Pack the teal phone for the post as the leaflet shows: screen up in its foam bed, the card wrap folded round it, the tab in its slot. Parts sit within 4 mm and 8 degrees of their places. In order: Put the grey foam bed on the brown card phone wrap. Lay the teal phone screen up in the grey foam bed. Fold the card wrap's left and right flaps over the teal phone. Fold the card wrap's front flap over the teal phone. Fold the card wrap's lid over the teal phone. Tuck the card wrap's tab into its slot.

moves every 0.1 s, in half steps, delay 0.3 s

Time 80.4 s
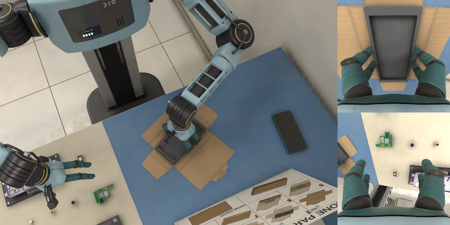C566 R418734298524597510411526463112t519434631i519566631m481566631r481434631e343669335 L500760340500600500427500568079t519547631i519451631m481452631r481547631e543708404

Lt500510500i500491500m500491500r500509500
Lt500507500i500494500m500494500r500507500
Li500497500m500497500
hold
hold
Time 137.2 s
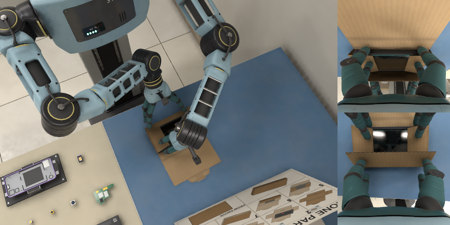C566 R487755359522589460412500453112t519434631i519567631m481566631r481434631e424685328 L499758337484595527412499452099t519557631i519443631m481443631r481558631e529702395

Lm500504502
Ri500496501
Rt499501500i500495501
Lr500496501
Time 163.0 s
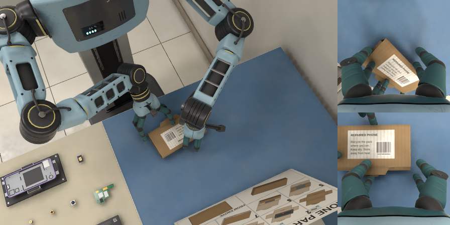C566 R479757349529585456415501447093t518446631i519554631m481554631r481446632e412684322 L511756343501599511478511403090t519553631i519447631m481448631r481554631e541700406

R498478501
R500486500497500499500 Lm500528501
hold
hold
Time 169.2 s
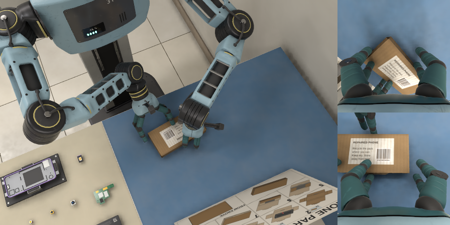C566 R480756347534578448416501446092t519446631i519554631m481554631r481445631e414684323 L511757345503599516481516403090t519553631i519447631m481446631r481555630e541701406

R501496495 Lr500493501
Rr500502501 Lm500501499r500492501
Lm500501500r500491501
R501498497 Lr500490502
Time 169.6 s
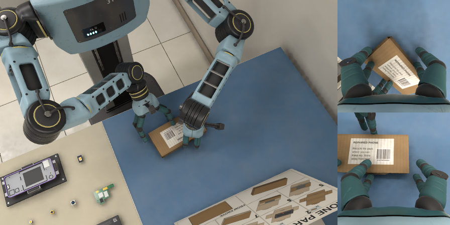C566 R480756347534578448416500446092t519446631i519554631m481554631r481444631e414683323 L511757345503599516482516403090t519553631i519447631m481446631r481556630e541700406

Lm500501501
Rr500504500 Lr500489502
R497496502501502497500 L500494500494504501500
R489492509508498493500 L505484493483508503500
R483488507526490492500t500501500i500499500m500499500 L510470497464516509500t500496500i500506501m500507501r500491501
R483482498546482492500 L513456511440528516500t500485501i500522501m500523501r500480501
R491480480563478494500t500504501i500496501m500496501r500504501 L519458533425544527500t500476499i500536497m500536497r500470497
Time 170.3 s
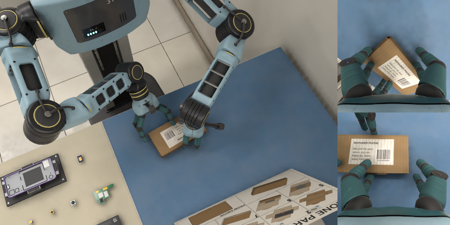C566 R480756347534578448416501446092t519446631i519554631m481554631r481445631e414683323 L511756345503599514482514403090t519553631i519447631m481446631r481554631e541700406

R503484461572482497500t500510501i500486501m500487501r500513501 L526466554422560533500t500497500i500501499m500501499r500499499
R517492446574488504500t500503500i500497500m500497500r500503500 L531488563430570538500t500494499i500502499m500501499r500497499
R530502439568494509500t500512500i500482500m500483500r500517500 L533514562441576538500t500497500i500503500m500503500r500497500
R537508444557498511500t500498499i500503499m500503499r500497499 L528530544454574536500t500485498i500523496m500523496r500477496
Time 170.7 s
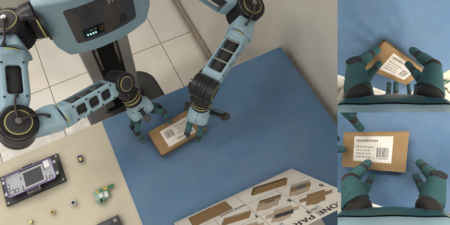C566 R477754346541588474422519440088t519449631i519552631m481552632r481449632e400680318 L514750346491598480464478409049t519535631i519470631m481470631r481530632e550699422

R537512460544500512500t500497500 L516536523465568532500t500496500i500504500m500504500r500496500
R532512479528500509500i500508499e540514505 L498530504477552525500t500495500i500502500m500502500r500498500
R520508495515500505500 L485518495487532514500t500495500i500506499m500507499r500494499
R511504503 L479508491494516506500t500484496i500523492m500524492r500478492
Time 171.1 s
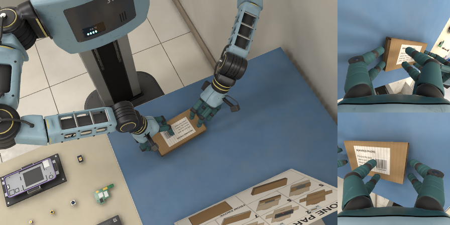C566 R482755337535593510422535448071t519455631i519543632m481543632r481458632e392677317 L518752355457582462440443444035t519529630i519477630m481477630r481522630e555694449

R503500505 L482502492t500497499i500504499m500504499r500497499
L483500494t500503501i500492502m500491502r500509502
Rm500499500 Li500485504m500484504
R495498499m500498500 L498500501i500486503m500485503
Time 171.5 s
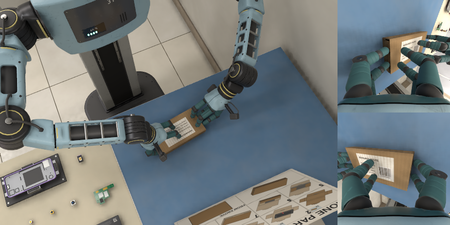C566 R486756336532593519421537452082t519451631i519549631m481549631r481452631e397678318 L516755354443575465436433461016t519519629i519487628m481487628r481512628e554698448

R483492491i500498501m500497500 L511496507i500490503m500491502
R477486488 L520492514i500497501m500499500
R478486490i500499500m500499500 L518490515i500502500m500503500
R484490493 L510492510i500504499
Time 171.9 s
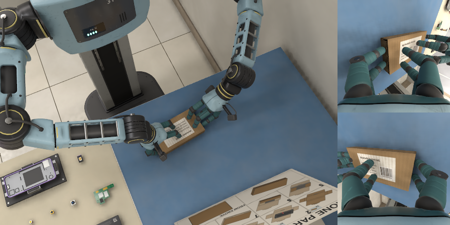C566 R486756336532593519421537452083t519451631i519550631m481550631r481452631e397678318 L515755354443575466436433461035t519525631i519474631m481472631r481524631e554698447

hold
hold
Lm500501500
hold
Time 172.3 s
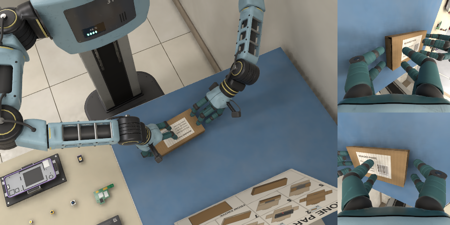C566 R483754334532593519421537452081t519451631i519548631m481548631r481452631e393677317 L518754356443575465436433461035t519525631i519473631m481473631r481525631e554697450

hold
hold
hold
R495498503
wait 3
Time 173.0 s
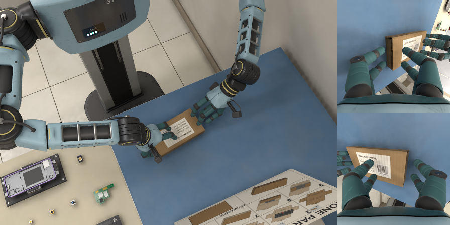C566 R483754334532593519421537452081t519451631i519548631m481548631r481452631e393677317 L518754356443575465436433461034t519525631i519474631m481474631r481525631e554697450

hold
R484480493 L513472511t500502500i500499500m500499500r500502500
R469458486t500494500i500506500m500506500r500494500 L527444523t500506500i500494500m500494500r500506500
R454432480 L537412532t500518500i500483500m500483500r500518500
R446418478i500506500m500506500r500494500 L536398535t500505500i500495500m500495500r500505500
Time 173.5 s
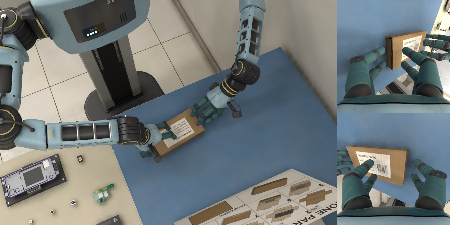C566 R482754334532593519421537452081t519451631i519548631m481548631r481452631e392677317 L518754356443575466436433461034t519525631i519474631m481474631r481525631e554697450

R446412478t500493500i500508500m500508500r500491500 L530396531t500512500i500487500m500487499r500513500
R450416481r500493500 L522406526t500505500i500494500m500494499r500506500
R457424486t500492500i500509500m500509500r500491500 L514428520t500517500i500483500m500483500r500517500
R463436489 L509446516t500525500i500474500m500474500r500526500
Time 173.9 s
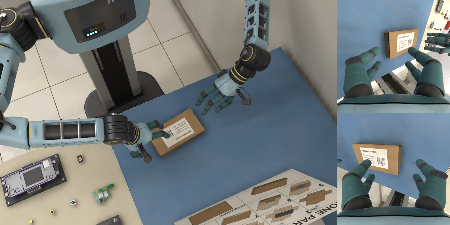C566 R475742331533593518421537452093t519445631i519554631m481554631r481446631e384673317 L524739361444575465436434461055t519536631i519465631m481465632r481535631e556690455

R473450493t500495500i500506500m500506500r500494500 L503468510t500533493i500466493m500466493r500534493
R481464495 Lt500537484i500461484m500461484r500539484
R487478498r500498500 Lt500530482i500467481m500467481r500533481
Lt500519487m500478486
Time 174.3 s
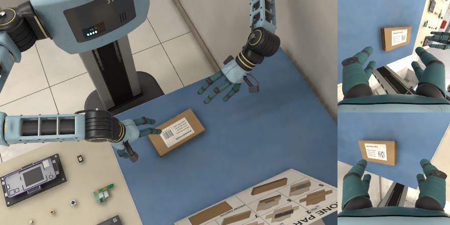C566 R468730328533593519421538452111t519436631i519564631m481563631r481436631e375668318 L527727364444575465436434461099t519559632i519444632m481444632r481556632e556684460

hold
hold
hold
hold
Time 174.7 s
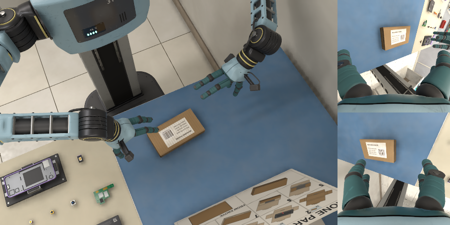C566 R466726328532593519421537452112t519434631i519566631m481566631r481434631e372666319 L527726364443575465436433461112t519592615i519408615m481408615r481592615e556683460

hold
hold
hold
hold
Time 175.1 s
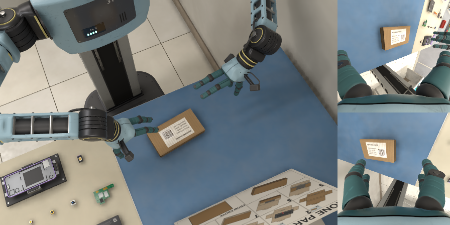C566 R466726327532593519421537452112t519434631i519566631m481566631r481434631e372666319 L527726364443575465436433461112t519593614i519407614m481405613r481593614e556683460

hold
hold
hold
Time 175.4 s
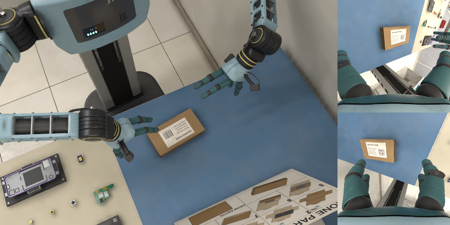C566 R466726327532593519421537452112t519434631i519566631m481566631r481434631e372666319 L527726364443575465436433461112t519593614i519406614m481405613r481593614e556683460

hold
hold
hold
hold
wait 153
done
